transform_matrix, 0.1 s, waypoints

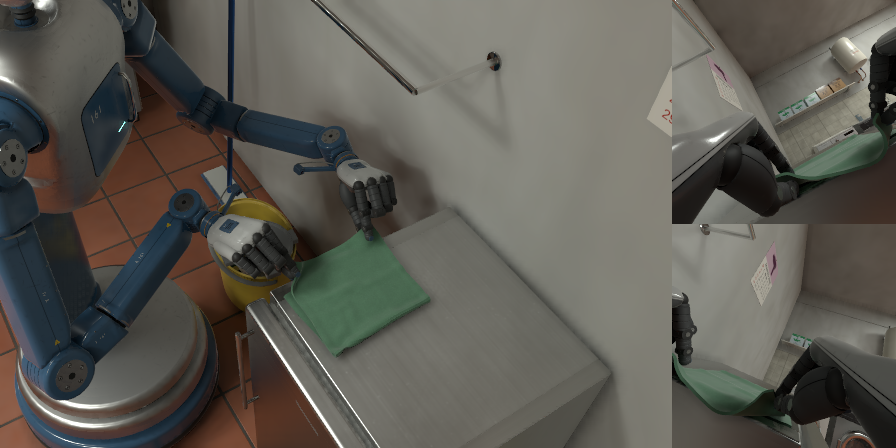R 591 -93 898, 80 -23 -56, 45 -38 81, 0, tips 19 59 176, 23 74 179, 9 62 98, -14 57 88, -30 57 79. L 740 65 890, 44 -71 -55, -38 40 -83, 0, tips 22 -42 176, 25 -65 176, 9 -62 101, -14 -58 90, -30 -56 81. Camera 846 -1044 2176, -11 65 -75, 98 22 4
right matrix: 0.401 0.450 0.798 0.591 0.894 -0.384 -0.232 -0.093 0.202 0.806 -0.556 0.898; gripper: 0.000; thumb: 0.019 0.059 0.176; index: 0.023 0.074 0.179; middle: 0.009 0.062 0.098; ring: -0.014 0.057 0.088; little: -0.030 0.057 0.079
left matrix: -0.815 -0.383 0.436 0.740 -0.572 0.403 -0.714 0.065 0.098 -0.831 -0.548 0.890; gripper: 0.000; thumb: 0.022 -0.042 0.176; index: 0.025 -0.065 0.176; middle: 0.009 -0.062 0.101; ring: -0.014 -0.058 0.090; little: -0.030 -0.056 0.081

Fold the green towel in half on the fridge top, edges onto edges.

right matrix: 0.401 0.453 0.796 0.591 0.893 -0.385 -0.231 -0.091 0.202 0.804 -0.559 0.896; thumb: 0.024 0.087 0.165; index: 0.029 0.045 0.166; middle: 0.009 0.062 0.092; ring: -0.014 0.059 0.082; little: -0.030 0.058 0.074
left matrix: -0.815 -0.386 0.433 0.740 -0.571 0.407 -0.713 0.066 0.099 -0.828 -0.552 0.889; thumb: 0.022 -0.052 0.174; index: 0.026 -0.057 0.173; middle: 0.009 -0.062 0.098; ring: -0.014 -0.059 0.087; little: -0.030 -0.057 0.079
